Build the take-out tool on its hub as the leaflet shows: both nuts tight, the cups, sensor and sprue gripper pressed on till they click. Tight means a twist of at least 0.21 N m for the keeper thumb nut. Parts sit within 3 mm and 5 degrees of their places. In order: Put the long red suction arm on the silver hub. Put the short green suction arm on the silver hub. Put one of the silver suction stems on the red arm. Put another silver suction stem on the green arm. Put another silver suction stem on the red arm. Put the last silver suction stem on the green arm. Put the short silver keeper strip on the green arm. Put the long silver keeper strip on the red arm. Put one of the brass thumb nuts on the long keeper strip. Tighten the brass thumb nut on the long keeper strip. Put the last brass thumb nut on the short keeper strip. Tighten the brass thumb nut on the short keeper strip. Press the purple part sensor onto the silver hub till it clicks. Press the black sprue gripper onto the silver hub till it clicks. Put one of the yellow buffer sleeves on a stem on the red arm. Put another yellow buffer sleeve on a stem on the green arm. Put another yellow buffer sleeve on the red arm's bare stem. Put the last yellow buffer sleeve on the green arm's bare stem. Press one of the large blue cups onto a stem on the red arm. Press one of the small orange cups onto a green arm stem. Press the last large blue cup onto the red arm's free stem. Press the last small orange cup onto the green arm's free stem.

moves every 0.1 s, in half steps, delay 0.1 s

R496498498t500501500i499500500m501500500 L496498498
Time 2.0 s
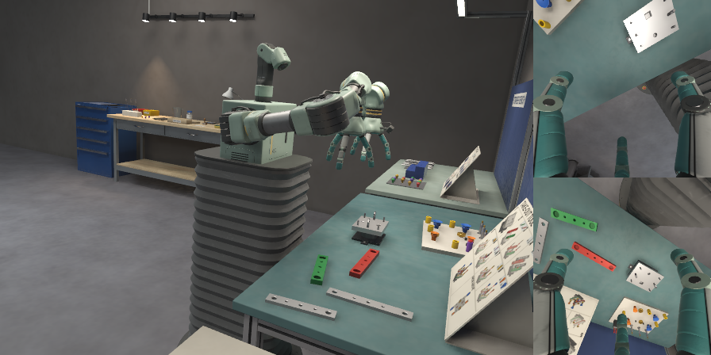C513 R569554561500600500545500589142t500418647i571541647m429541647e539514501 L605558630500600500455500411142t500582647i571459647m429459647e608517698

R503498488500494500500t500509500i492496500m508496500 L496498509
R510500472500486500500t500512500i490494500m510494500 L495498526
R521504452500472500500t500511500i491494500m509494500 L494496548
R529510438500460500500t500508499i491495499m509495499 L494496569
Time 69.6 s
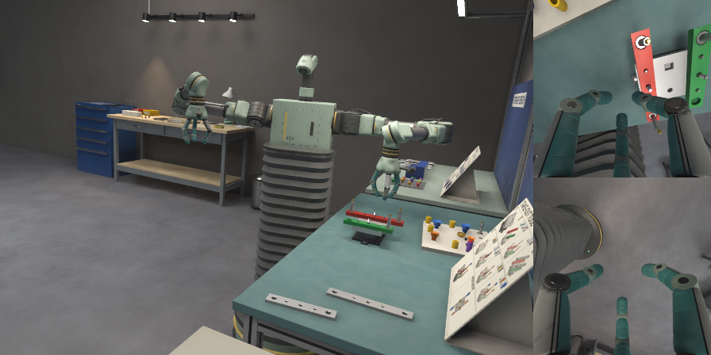C513 R429561668500600500403500523063t500461647i534520647m466520647e402527728 L623592611500600501479501402034t500525646i521487646m478487647e681532650

L648498506e533516608
L650498507e525516598
L648498506e517514586
L648496506e514510574
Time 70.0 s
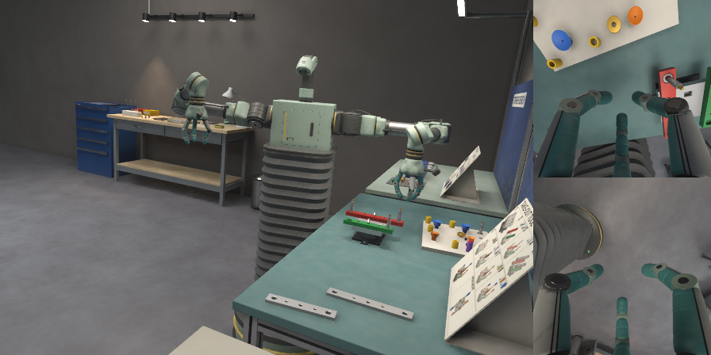C513 R429561668500600500403500523063t500461647i534520647m466520647e402528727 L646592611500600501479501402034t500525646i521487646m478487647e687534668

L648498506
L648498506
L648498506
L648498506498500499500
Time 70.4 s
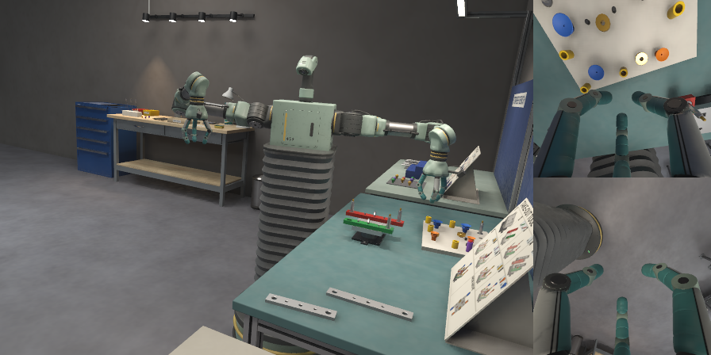C513 R429561668500600500403500523063t500461647i534520647m466520647e402528727 L669592612500600501479501402034t500525646i521487646m478487647e689535678

L648498506e500498515
L647498508e500500504
L647500508e501498492
L644506506e498498480
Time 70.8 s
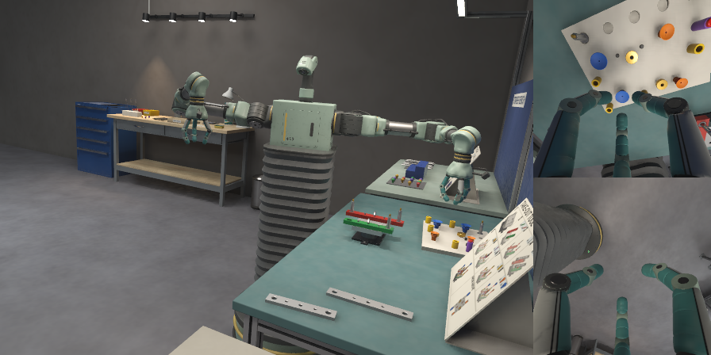C513 R429561668500600500403500523063t500461647i534520647m466520647e402528727 L691592612499600501479500402034t500525646i521487646m478487647e689535682

L637518505
L624530506
L596544505
L566554505
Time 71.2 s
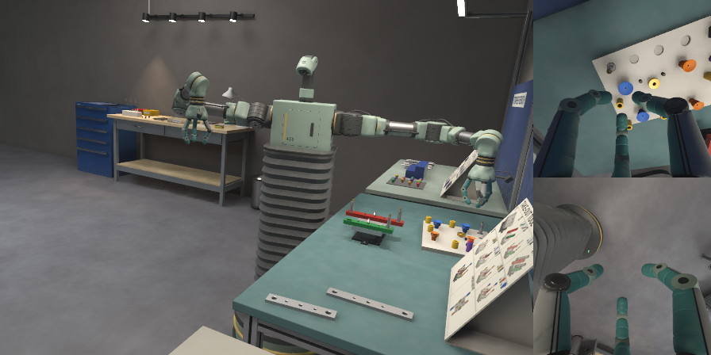C513 R429561668500600500403500523063t500461647i534520647m466520647e402528727 L713595613499600500479500402034t500525646i521487646m478487647e689534678

L536552503
L516542503
L505526502
hold
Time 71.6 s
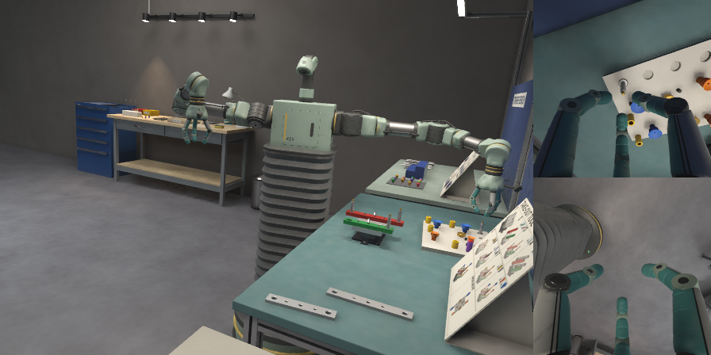C513 R429561668500600500403500523063t500461647i534520647m466520647e402528727 L721603613499600500479500402034t500525646i521487646m478487647e688535674

hold
hold
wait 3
L497496503
L494496504
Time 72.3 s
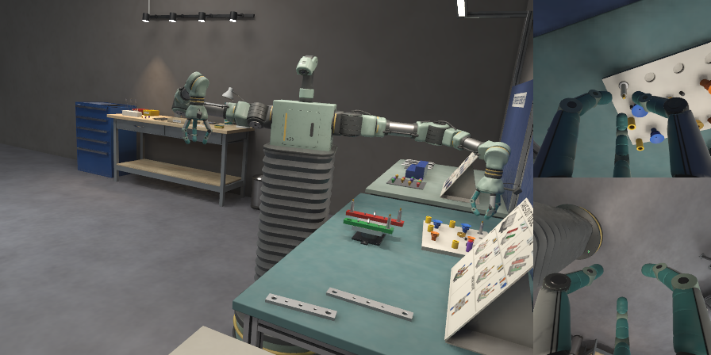C513 R429561668500600500403500523063t500461647i534520647m466520647e402528727 L722605613500600500479500402034t500525646i521487646m478487647e688535674

hold
hold
hold
hold
L497510501
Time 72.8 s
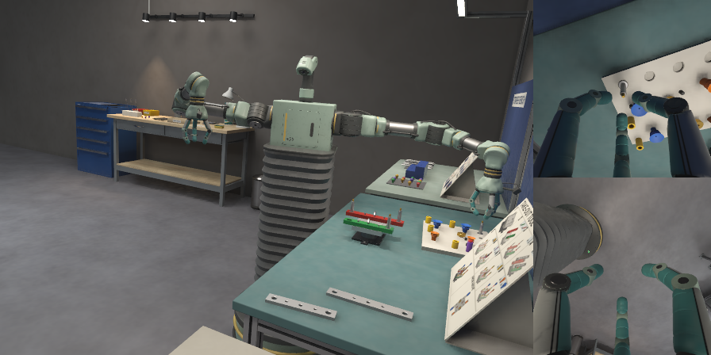C513 R429561668500600500403500523063t500461647i534520647m466520647e402528727 L721605613500600500479500402034t500525646i521487646m478487647e688535674

L496524500
L496538500
L496544500
L497542501
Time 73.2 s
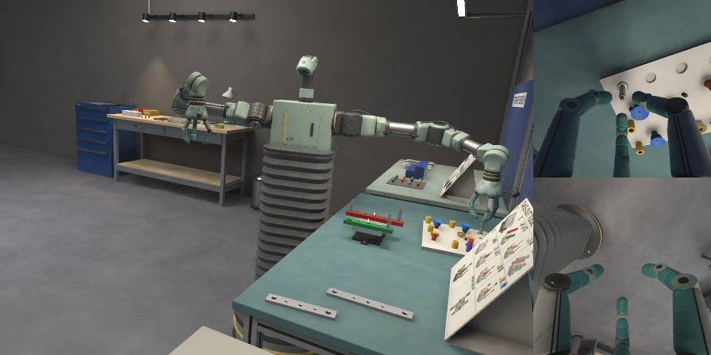C513 R429561668500600500403500523063t500461647i534520647m466520647e402528727 L721609613500600500479500402034t500525646i521487646m478487647e688535673

L499534502
L499520502
hold
hold
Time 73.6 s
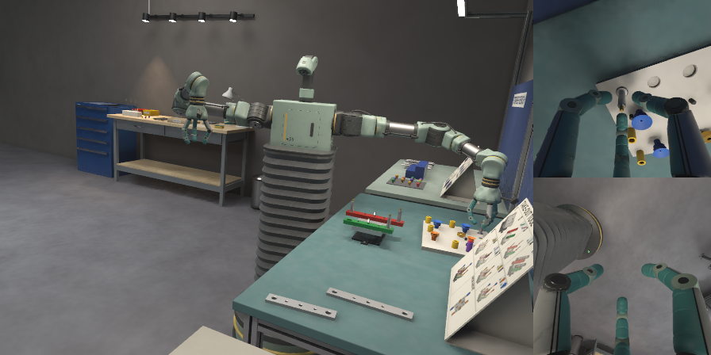C513 R429561668500600500403500523063t500461647i534520647m466520647e402528727 L720614613500600500479500402034t500525646i521487646m478487647e688536672

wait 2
L499498502t500493501i494504501m507505500
Lt500489501i491506501m510506500
L499500502t500488500i490506500m511507500
Lt500496499i495503498m505503498
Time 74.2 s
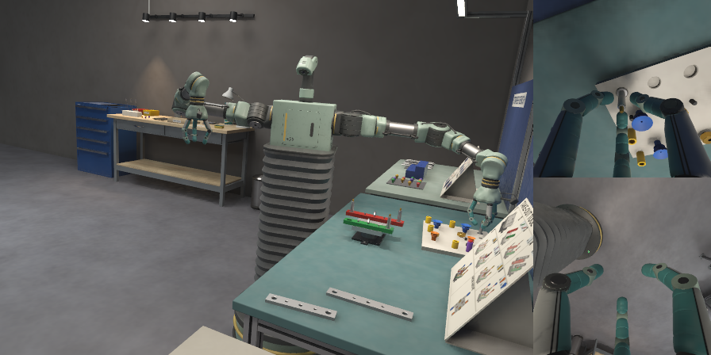C513 R429561668500600500403500523063t500461647i534520647m466520647e402528727 L720615613500600500479500402024t500519647i518490647m483490647e688536672

L499500502t500489495i486508492m514508492
L501496503t500498499i497502498m503502498
L501480503t500492497i491505496m509505496
L499460502t500486493i483510490m517510490
